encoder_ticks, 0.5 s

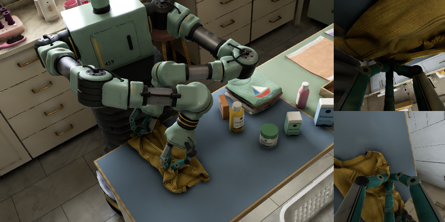R joints 100 -7 -111 66 -133 129 -26, 544 -27 888, 7 -52 -85, -67 -65 34, 1, tips 0 -11 144, 8 3 143, -7 3 143. L joints 71 29 -83 137 -141 78 96, 333 -49 853, 8 -61 -79, 99 16 -3, 0, tips 0 9 144, 5 -4 142, -6 -3 142. Torso joints 277. Base. Camera 1124 -199 1704, -68 23 -70, 43 89 -12
3190,1971,788,2799,536,3510,1753,1,0,-11,144,8,3,143,-7,3,143,2858,2374,1105,3607,447,2934,3141,0,0,9,144,5,-4,142,-6,-3,142,277,0,0,2048

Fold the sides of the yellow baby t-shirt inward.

3167,1950,784,2775,532,3498,1764,6,0,4,135,-12,-7,129,13,-7,129,2857,2377,1105,3609,448,2933,3140,6,0,-6,135,-12,6,130,11,6,130,276,0,0,2048
